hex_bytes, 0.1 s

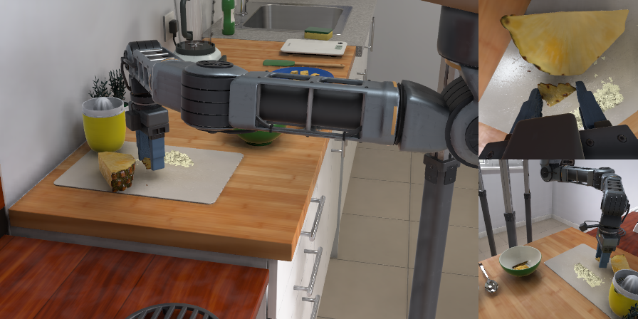R -192 606 1344, 0 100 0, -54 0 84, 52. Camera 648, 0 41 91, 100 0 0

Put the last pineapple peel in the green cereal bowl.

7FE8027F3800800800773
